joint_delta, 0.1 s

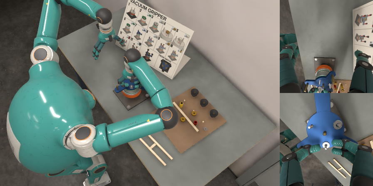R joints 112 46 -64 113 -76 96 -62, 386 -23 132, -4 2 -100, 90 -43 -4, 25, tips 0 -22 129, 12 20 131, -12 20 130. L joints 122 85 -79 125 -66 91 73, 384 217 164, -1 0 -100, 100 9 -1, 126, tips 0 84 140, 12 -83 141, -12 -83 141. Torso joints 422. Base. Camera 63 -672 1284, 25 44 -86, 87 -50 0

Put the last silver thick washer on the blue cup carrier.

R506501504496508505499501t500499500i500502500m500502500 Lt500501500i500501500m500500500 B500500500
